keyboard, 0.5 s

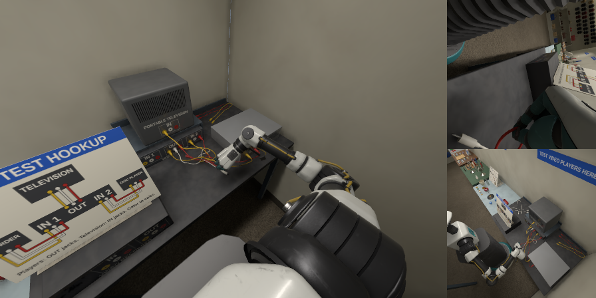R -11 578 429, -48 83 29, -52 0 -85, 0, tips 15 43 124, 17 50 125, 6 45 63, -10 43 56, -22 42 51. Base. Head -38 45. Camera 668, 1 73 69, 100 -1 0

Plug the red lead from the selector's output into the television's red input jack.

> d1 r3 s12
